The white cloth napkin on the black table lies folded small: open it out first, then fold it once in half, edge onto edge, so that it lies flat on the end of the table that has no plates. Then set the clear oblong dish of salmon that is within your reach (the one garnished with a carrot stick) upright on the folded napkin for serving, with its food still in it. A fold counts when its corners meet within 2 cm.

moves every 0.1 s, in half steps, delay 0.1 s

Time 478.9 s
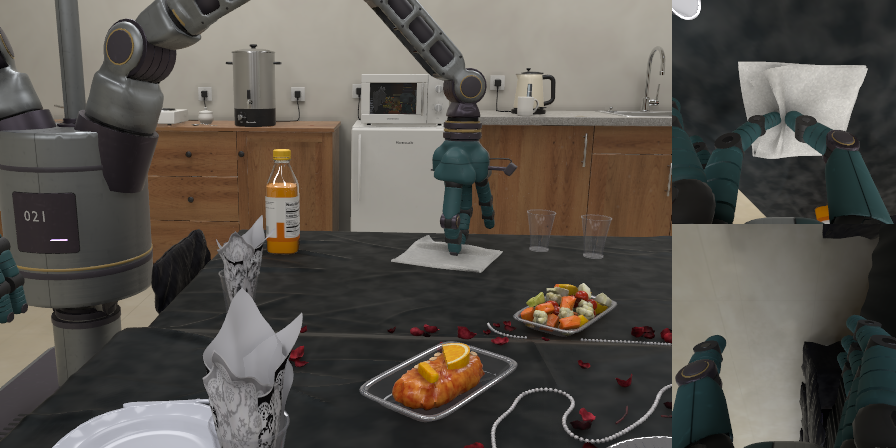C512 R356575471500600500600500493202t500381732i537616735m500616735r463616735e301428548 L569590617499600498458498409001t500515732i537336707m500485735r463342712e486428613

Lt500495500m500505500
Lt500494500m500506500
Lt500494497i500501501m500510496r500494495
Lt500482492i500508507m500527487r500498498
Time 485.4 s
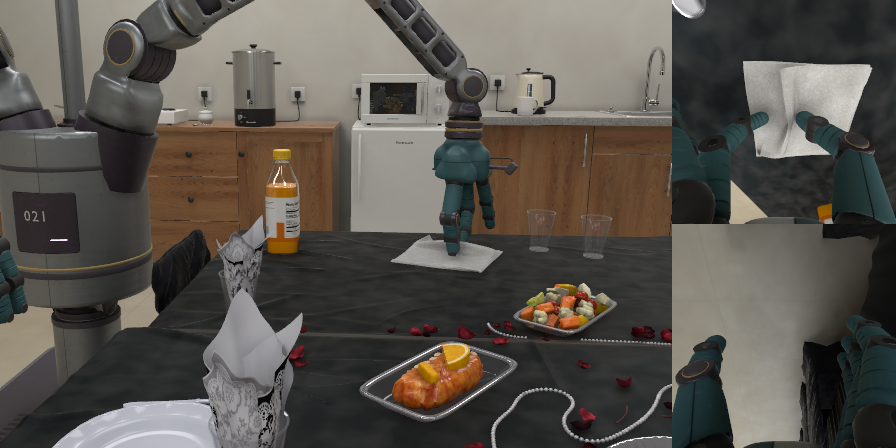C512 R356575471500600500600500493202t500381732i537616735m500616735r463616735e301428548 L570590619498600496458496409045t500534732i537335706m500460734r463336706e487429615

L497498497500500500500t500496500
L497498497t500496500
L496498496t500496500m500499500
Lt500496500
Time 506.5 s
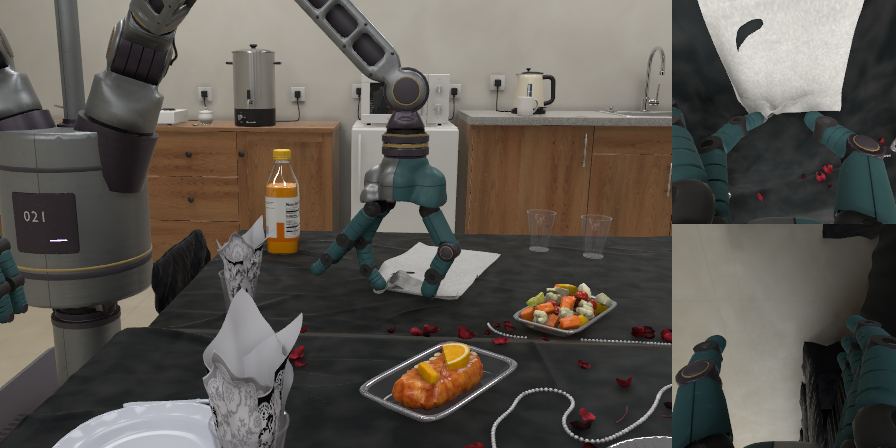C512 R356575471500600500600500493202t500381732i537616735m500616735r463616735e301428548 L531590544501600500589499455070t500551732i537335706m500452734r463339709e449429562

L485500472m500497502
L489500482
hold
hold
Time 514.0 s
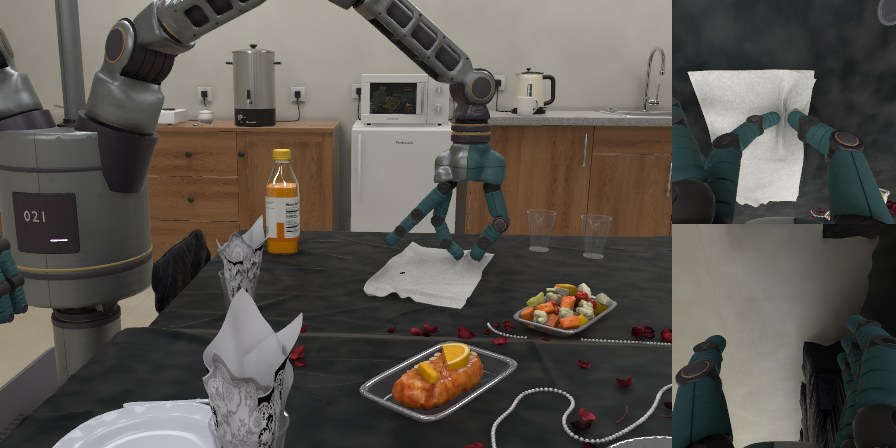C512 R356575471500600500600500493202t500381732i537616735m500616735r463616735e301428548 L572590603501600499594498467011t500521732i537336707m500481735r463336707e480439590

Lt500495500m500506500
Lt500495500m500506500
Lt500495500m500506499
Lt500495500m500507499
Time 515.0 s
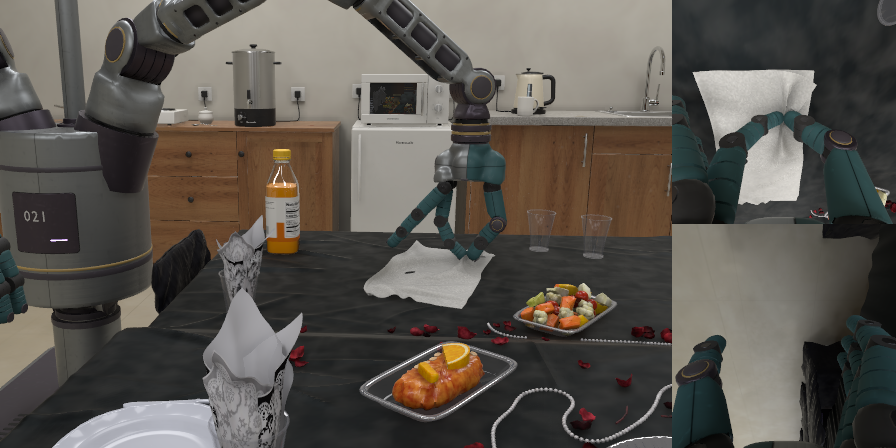C512 R356575471500600500600500493202t500381732i537616735m500616735r463616735e301428548 L573590603501600499594498467000t500514732i537344714m500488736r463345714e480439590

Li500510507r500510507
Li500510507r500510507
hold
Li500507504r500507504
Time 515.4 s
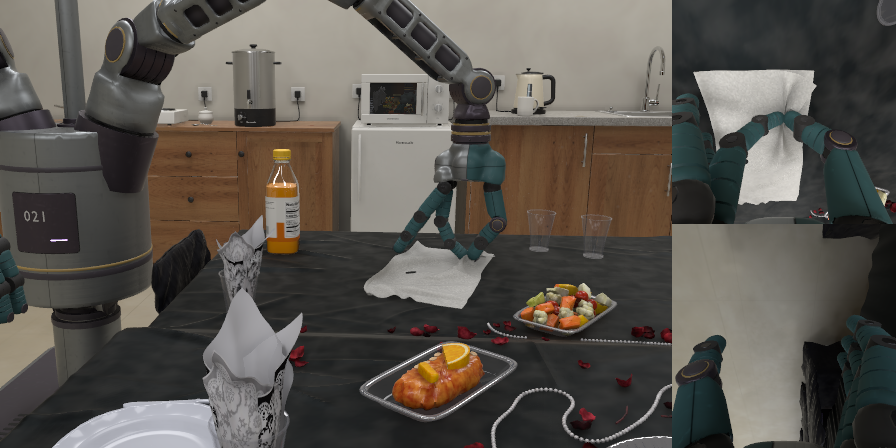C512 R356575471500600500600500493202t500381732i537616735m500616735r463616735e301428548 L573590603502600499594498467000t500514732i537356723m500489735r463357723e480439590

hold
Li500505503r500505503
Li500506503r500506503
hold
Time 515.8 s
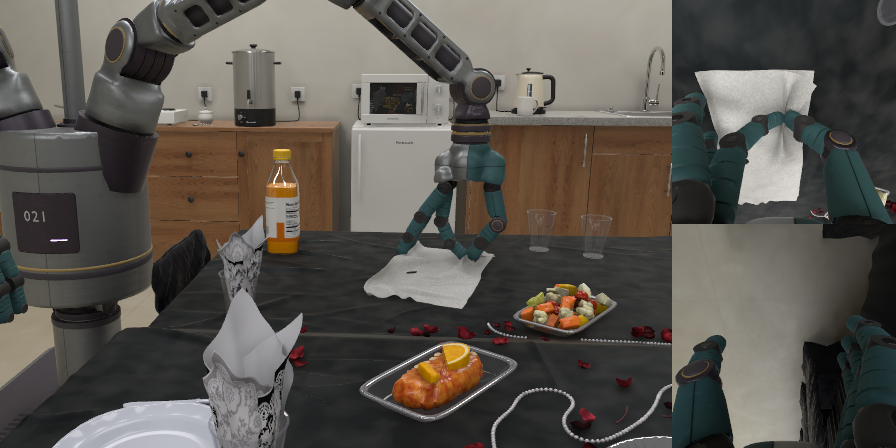C512 R356575471500600500600500493202t500381732i537616735m500616735r463616735e301428548 L573590603502600499594498467000t500514732i537363727m500489735r463363727e480439590

hold
Li500504502r500504502
Li500504502r500504502
Li500504502
Li500503501r500503501
Lm500543475
Li500502501r500502501
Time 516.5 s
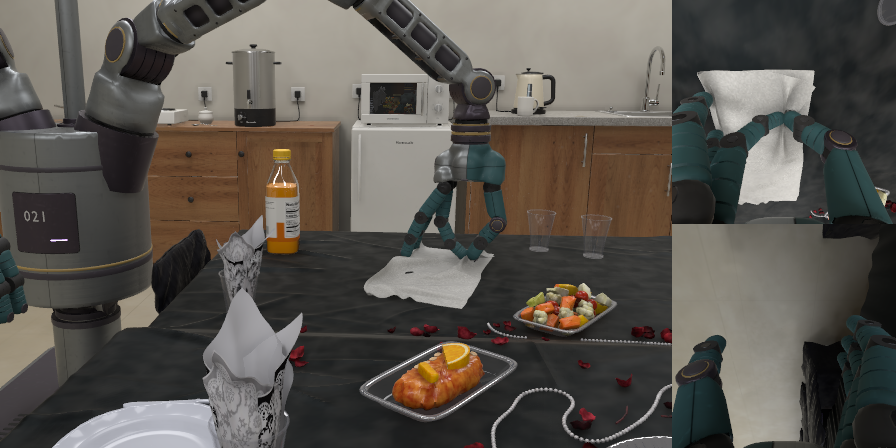C512 R356575471500600500600500493202t500381732i537616735m500616735r463616735e301428548 L573590603502600499594498467000t500513732i537372731m500490735r463372731e480439590

Li500503501r500503501
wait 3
L482474508
L468454511
L472458510
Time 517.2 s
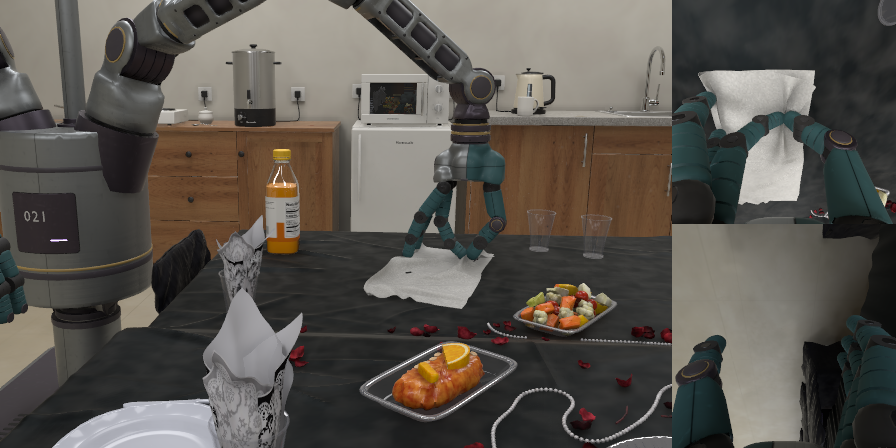C512 R356575471500600500600500493202t500381732i537616735m500616735r463616735e301428548 L571589604501600500594499467000t500513732i537376732m500490735r463376732e479438590

hold
L500498503
hold
hold
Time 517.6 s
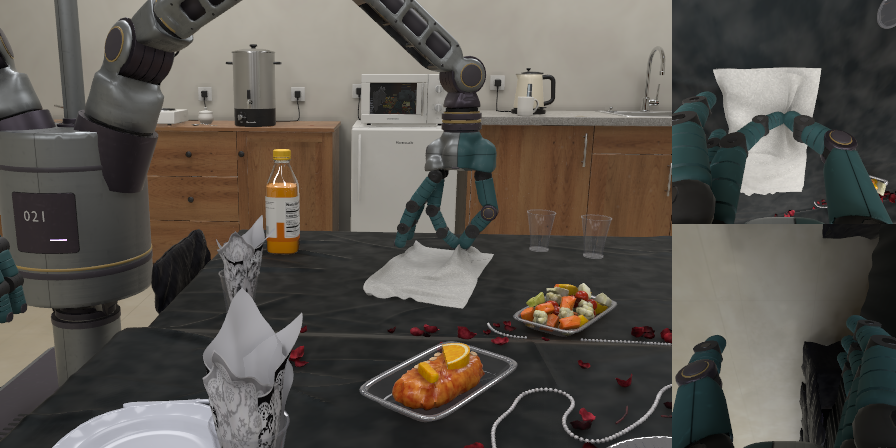C512 R356575471500600500600500493202t500381732i537616735m500616735r463616735e301428548 L568584605502600499594498467000t500513732i537376732m500490735r463376732e477432590

L496494504
L487492505
L476490508
L457486515
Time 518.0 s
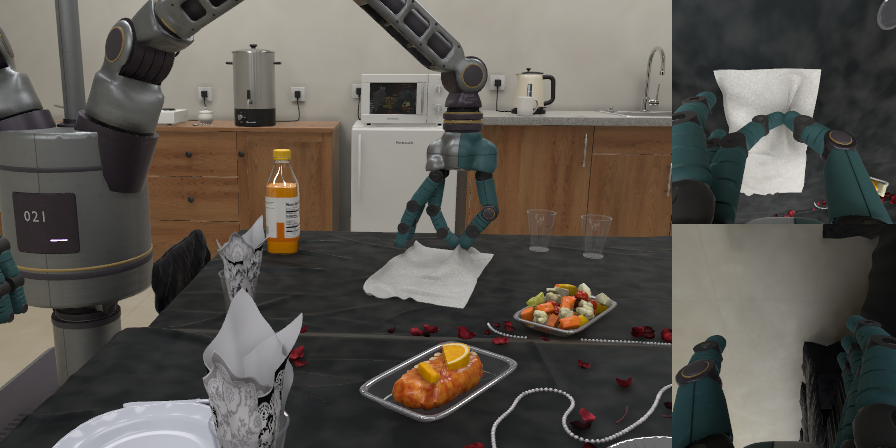C512 R356575471500600500600500493202t500381732i537616735m500616735r463616735e301428548 L568584605502600499594498467000t500513732i537376732m500490735r463376732e477432590

L439480523
L425480529500502500500
L416486529500506503500
L412492531500508503500
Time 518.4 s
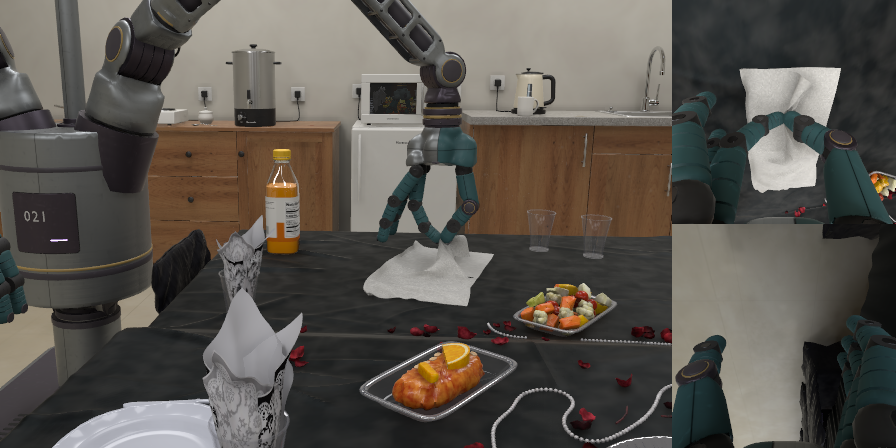C512 R356575471500600500600500493202t500381732i537616735m500616735r463616735e301428548 L554581610503600499594497465000t500513732i537376732m500490735r463376732e469418593

L412494531500508503500
L412496531502512504500
L412498534502518504500
L412500534502522504500
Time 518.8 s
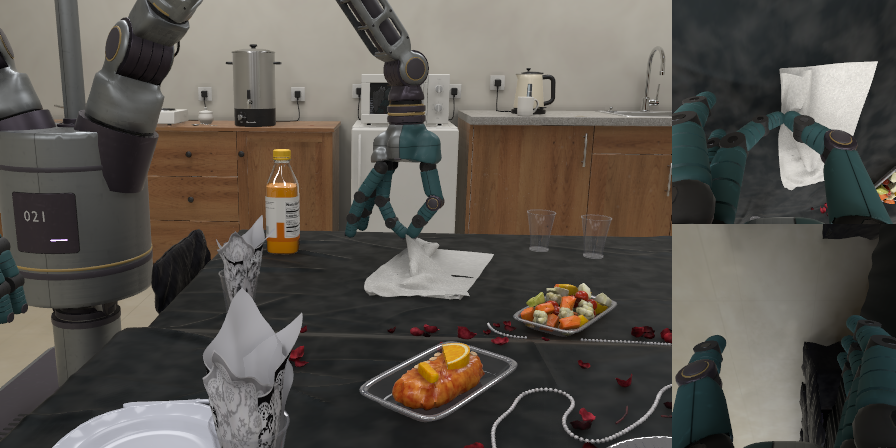C512 R356575471500600500600500493202t500381732i537616735m500616735r463616735e301428548 L538581616503600499591496459000t500513732i537376732m500490735r463376732e465409597

L414502535502524504500
L419508532502526504500
L425514532500526503500
L433518529499522504500
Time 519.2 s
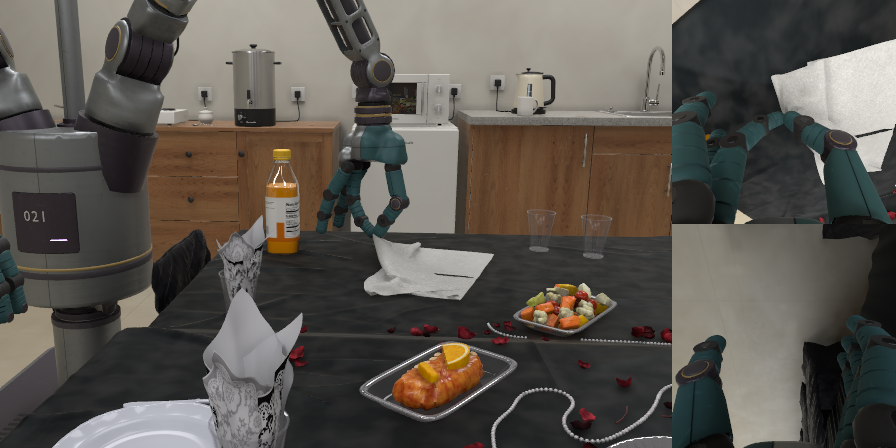C512 R356575471500600500600500493202t500381732i537616735m500616735r463616735e301428548 L520582623503600499583497444000t500513732i537376732m500490735r463376732e461401605

L442520525499516504500
L456518519500510503500
L467512513500506503500
L479506508
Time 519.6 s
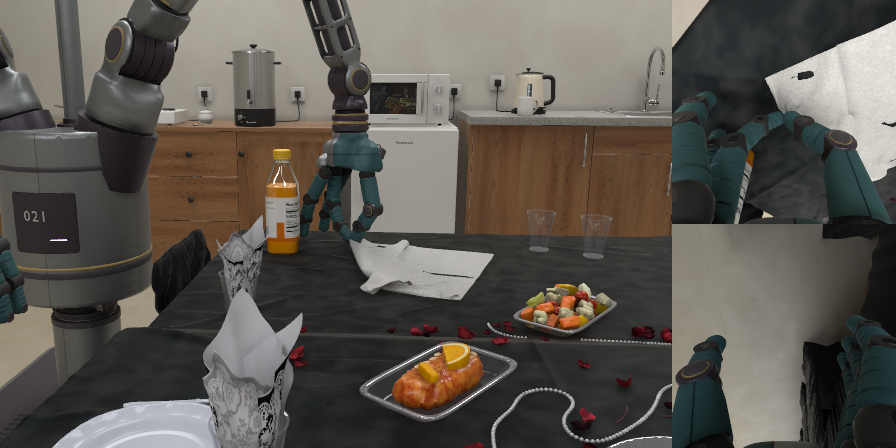C512 R356575471500600500600500493202t500381732i537616735m500616735r463616735e301428548 L508587628503600499574497433000t500513731i537376732m500490735r463376732e463398614

hold
hold
hold
hold
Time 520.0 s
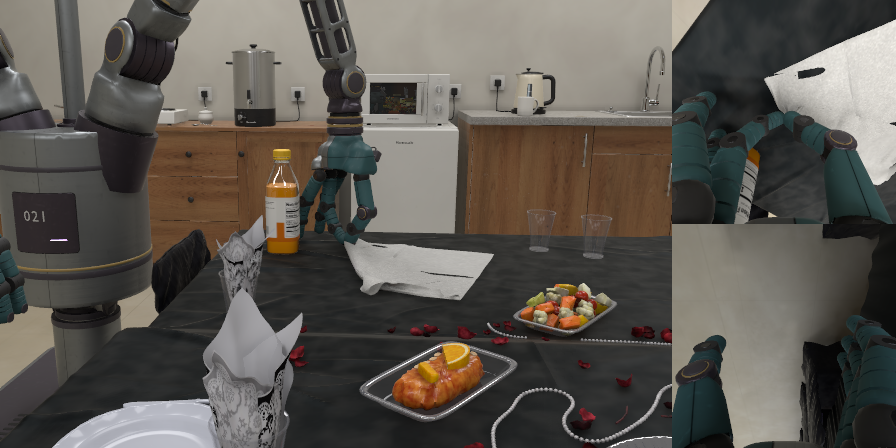C512 R356575471500600500600500493202t500381732i537616735m500616735r463616735e301428548 L506588629501600499574498433000t500513731i537376732m500490735r463376732e463399614

hold
L499498501
hold
L499498501
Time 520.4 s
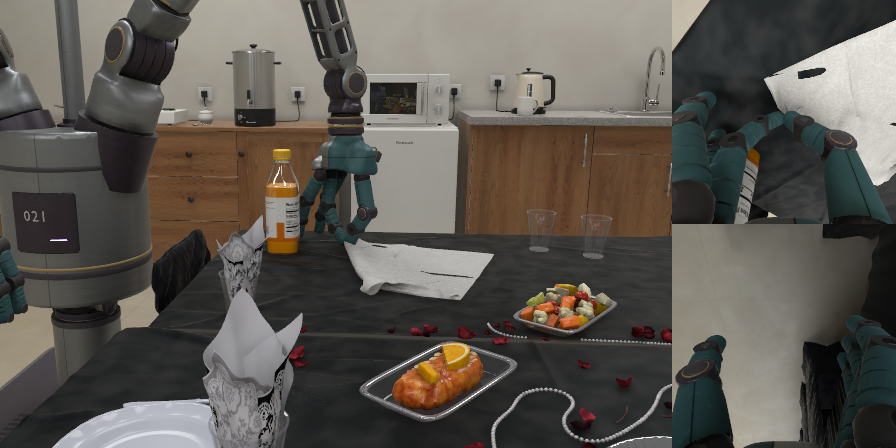C512 R356575471500600500600500493202t500381732i537616735m500616735r463616735e301428548 L506588629501600499574498433000t500513731i537376732m500490735r463376732e463399613

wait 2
Lt500476488i500496498m500539478r500496498
Lt500490494i500481490m500519489r500481490
Lt500507499i500472484m500495497r500478488
Lt500513500i500477486m500487499r500472482
Lt500515501i500479485m500485500r500477483
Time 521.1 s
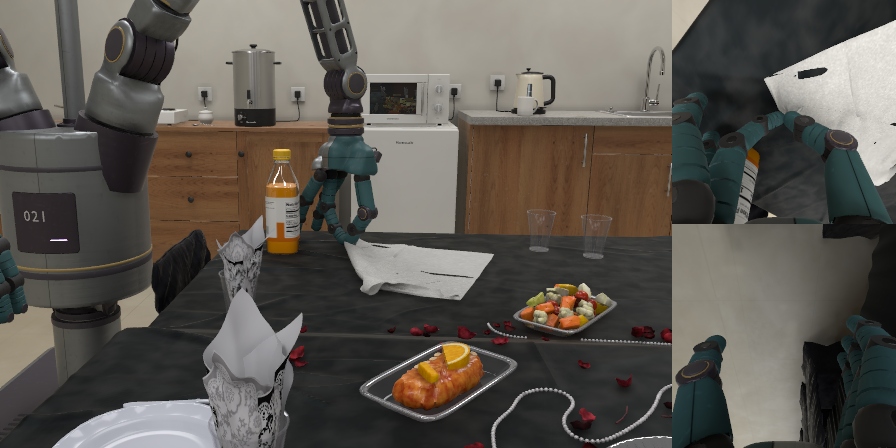C512 R356575471500600500600500493202t500381732i537616735m500616735r463616735e301428548 L506588628501600499574498433000t500514731i537359724m500489734r463360725e463399613

Lt500510501i500485488m500489502r500483486
Lt500504501m500496501
Lm500500501r500496497
Li500497497
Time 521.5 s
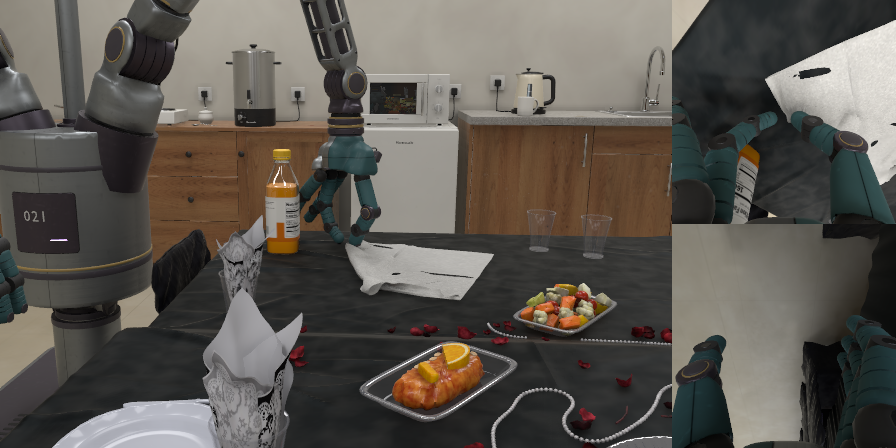C512 R356575471500600500600500493202t500381732i537616735m500616735r463616735e301428548 L506588628501600499574498433023t500527732i537338709m500475734r463337707e463399613

hold
Li500496496
hold
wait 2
L500480500
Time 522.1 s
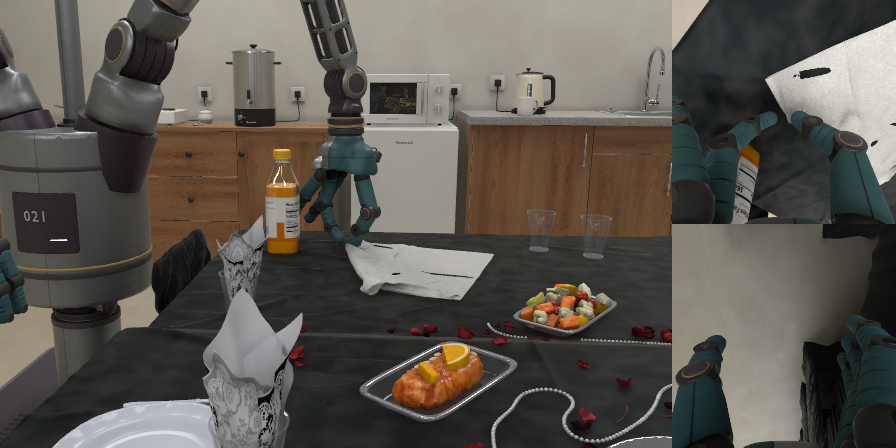C512 R356575471500600500600500493202t500381732i537616735m500616735r463616735e301428548 L506588628501600499574498433022t500527732i537339710m500476735r463336706e463399613

L503452497
L506436497i500495495
L506444497
L504464498501500501500
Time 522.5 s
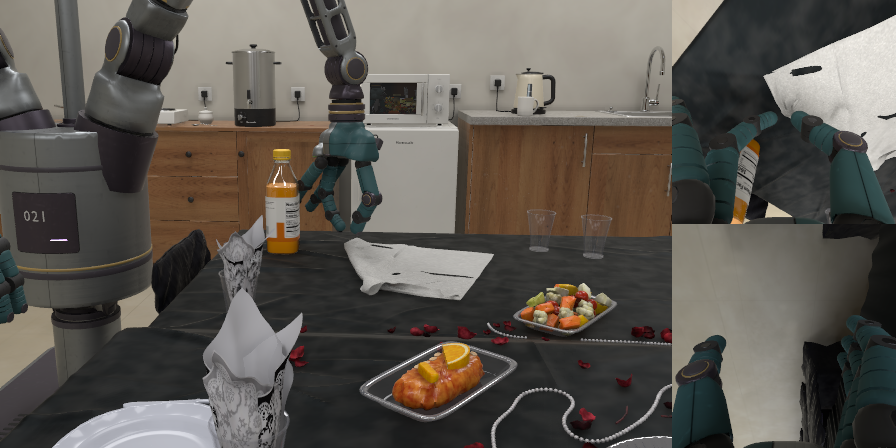C512 R356575471500600500600500493202t500381732i537616735m500616735r463616735e301428548 L507578627502600498574498433022t500527732i537339710m500476735r463336707e456392614

hold
hold
L497498503
hold
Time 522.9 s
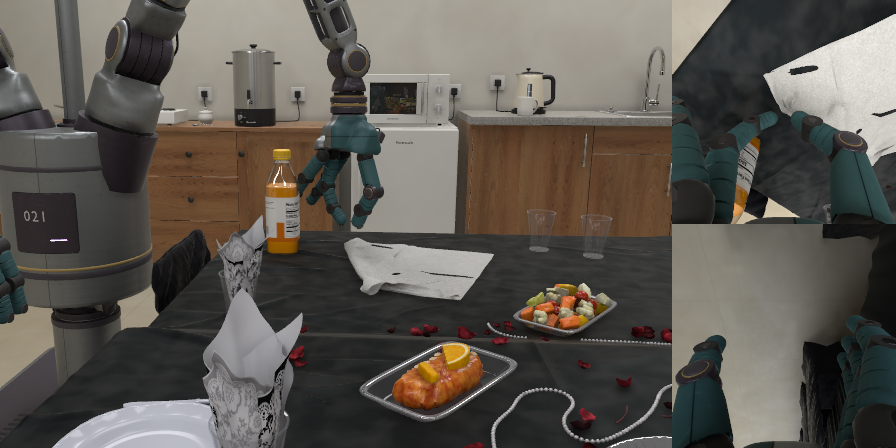C512 R356575471500600500600500493202t500381732i537616735m500616735r463616735e301428548 L508577627501600499574499432022t500527732i537339710m500476735r463336707e455392613

L505492494t500505500m500495500
L522486476t500510500m500490500
L540478456t500509500
L558470436
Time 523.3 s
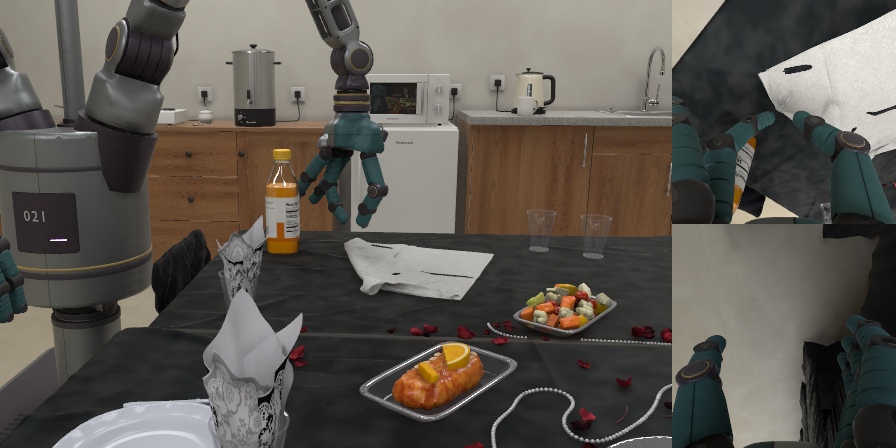C512 R356575471500600500600500493202t500381732i537616735m500616735r463616735e301428548 L512574622501600499574498433038t500534732i537339710m500468735r463336707e454392610

L564468423
L561470418
L549478428499510499500
L530486452499524499500e506512487
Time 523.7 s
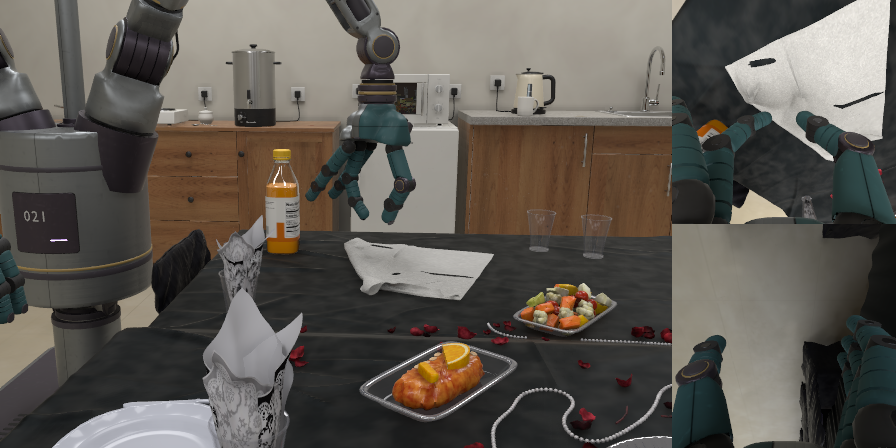C512 R356575471500600500600500494202t500381732i537616735m500616735r463616735e301428548 L524569606500600500572500431042t500536732i537339710m500466735r463336707e452396600

L517492469497534497500
L512492475497538497500
L512494475497538497500
L510494474499536499500
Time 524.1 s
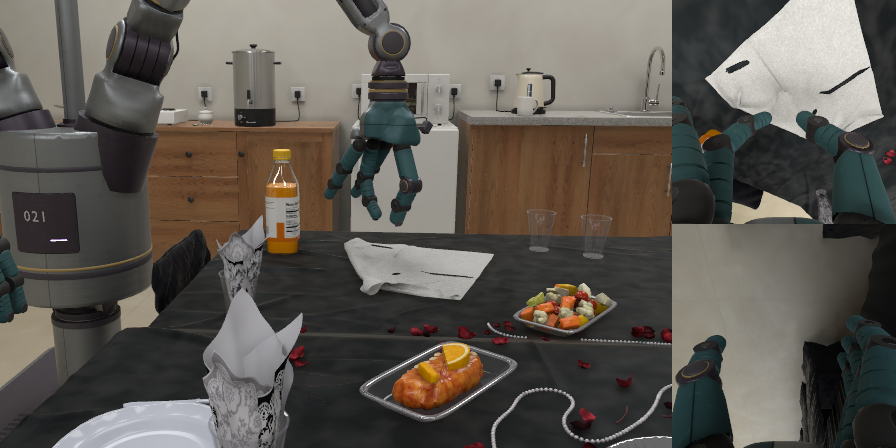C512 R356575471500600500600500493202t500381732i537616735m500616735r463616735e301428548 L527568600500600499554499416042t500536732i537339710m500466735r463336707e453397600

L509496473499534499500
L509496473499534499500
L509496473499536499500
L507496474499536499500
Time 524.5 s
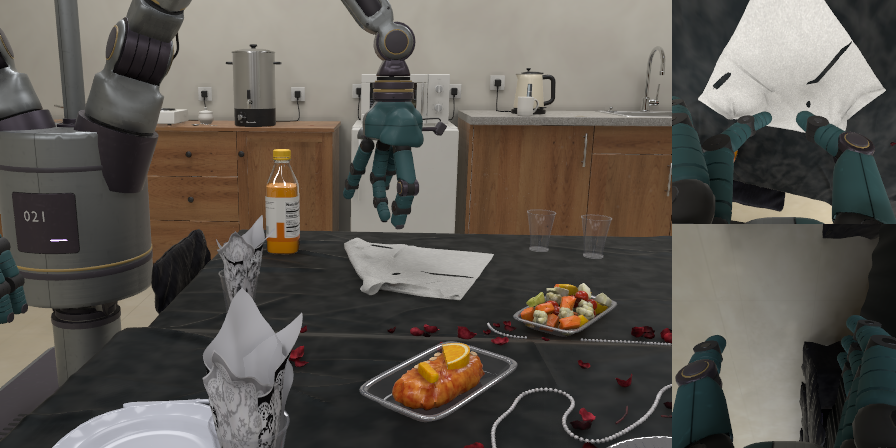C512 R356575471500600500600500493202t500381732i537616735m500616735r463616735e301428548 L530568594500600499530499405042t500536732i537339710m500466735r463336707e454397600

L507496471499536499500
L507498471499536501500
L507498471499534501500
L509496473499534499500
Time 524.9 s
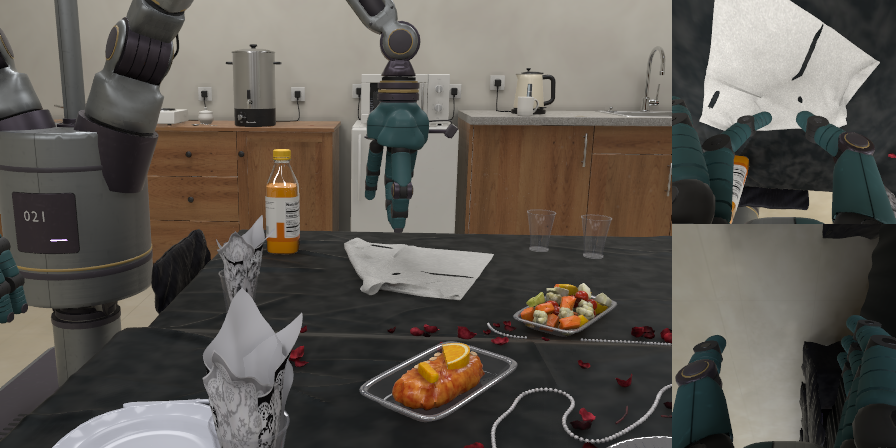C512 R356575471500600500600500493202t500381732i537616735m500616735r463616735e301428548 L532568587499600499500499400042t500536732i537339710m500466735r463336707e456400600

L507496474499536499500
L507496471499536499500
L507498471500536500500
L507498471500534500500
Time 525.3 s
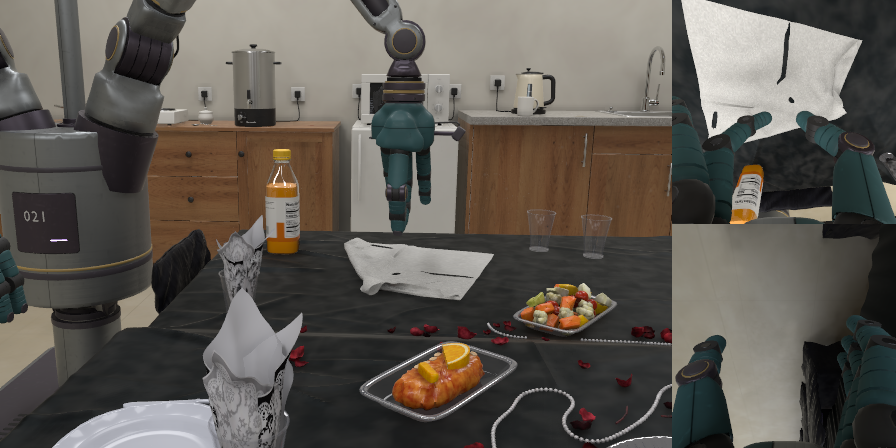C512 R356575471500600500600500493202t500381732i537616735m500616735r463616735e301428548 L534569581499600499473499404042t500536732i537339710m500466735r463336707e458401599

L507496474499534499500
L506496473497536500500
L507496471497536500500
L509496473500536500500
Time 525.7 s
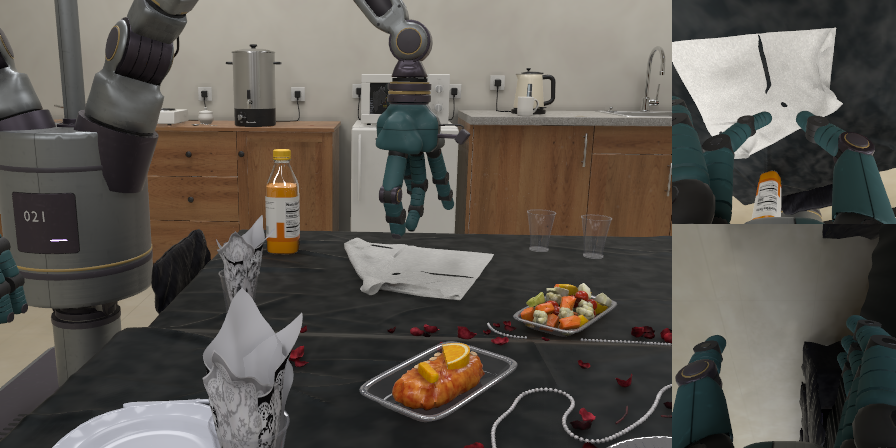C512 R356575471500600500600500493202t500381732i537616735m500616735r463616735e301428548 L535569575499600499448498415042t500536732i537339710m500466735r463336707e459403598

L507496471500534500500
L507496471500534500500
L507498471499536499500
L509498473499536499500
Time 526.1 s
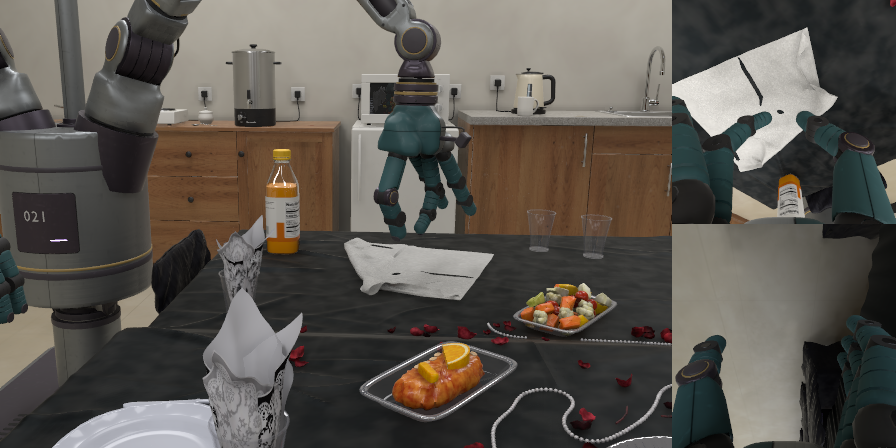C512 R356575471500600500600500493202t500381732i537616735m500616735r463616735e301428548 L537569569498600500430499429042t500536732i537339710m500466735r463336707e461405597

L507496477499530499500
L505496483500524500500
L501496487497516500500
hold
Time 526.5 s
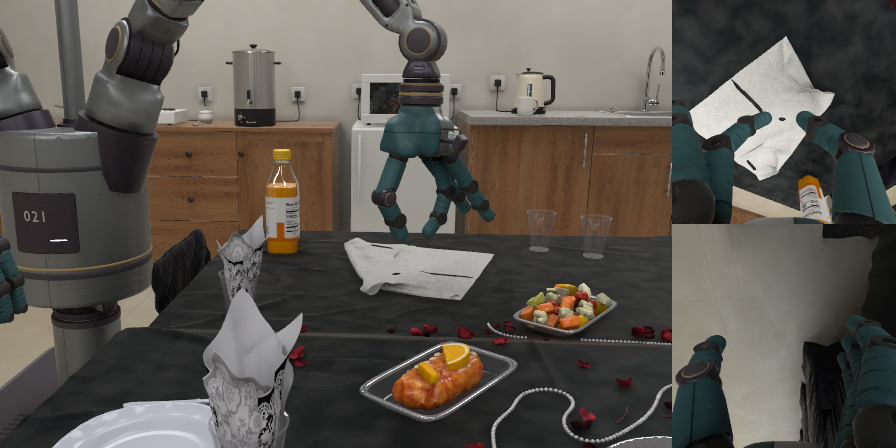C512 R356575471500600500600500493202t500381732i537616735m500616735r463616735e301428548 L539569563498600500415498447042t500536732i537339710m500466735r463336707e462407596

hold
L499496504500498500500
hold
L499496501
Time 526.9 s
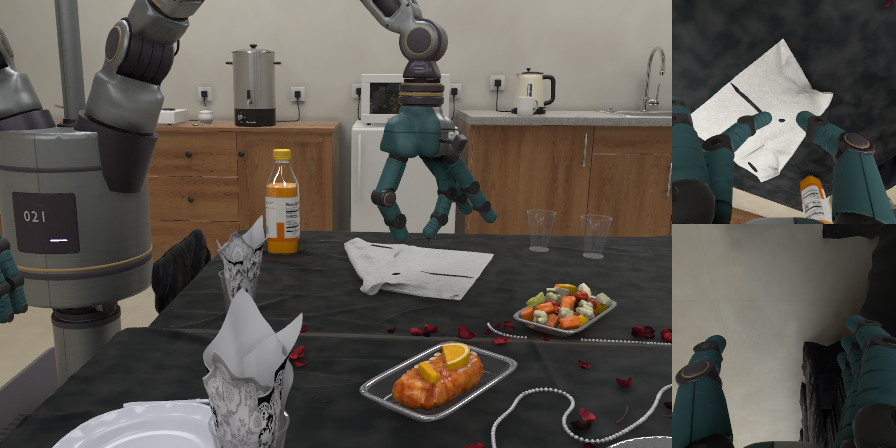C512 R356575471500600500600500493202t500381732i537616735m500616735r463616735e301428548 L539569564498600499415498447042t500536732i537339710m500466735r463336707e463407597

L497502506
L495516512
L492538520500502500500
L491556527500504500500
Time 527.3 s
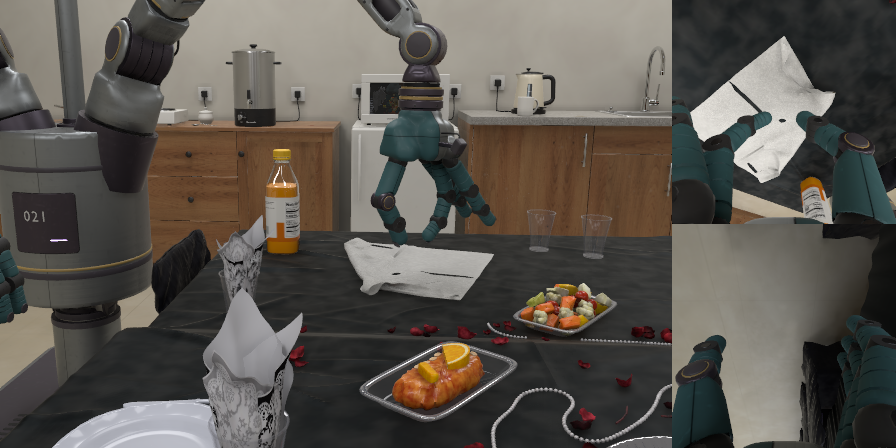C512 R356575471500600500600500493202t500381732i537616735m500616735r463616735e301428548 L538573566498600500415498447042t500536732i537339710m500466735r463336707e464409596

L493564531499504499500
L492566533499504499500
L493552526
L494530513
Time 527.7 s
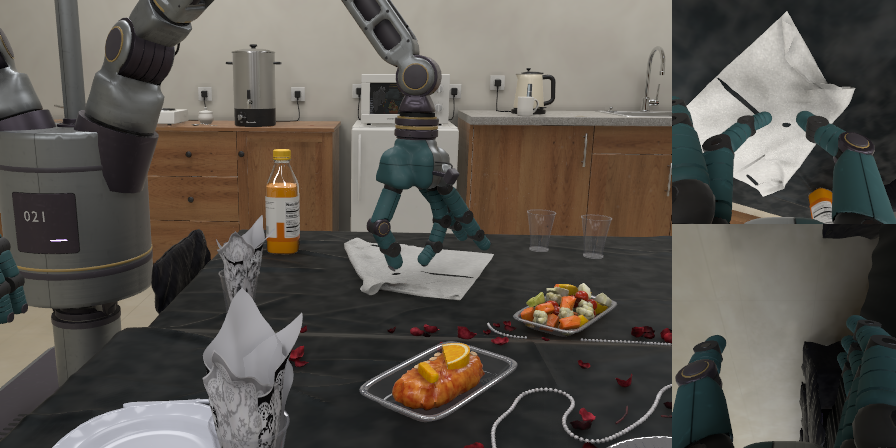C512 R356575471500600500600500493202t500381732i537616735m500616735r463616735e301428548 L537588571498600499414498450042t500536732i537339710m500466735r463336707e469415596

L499510504
L499506501
L499506501
L499506501
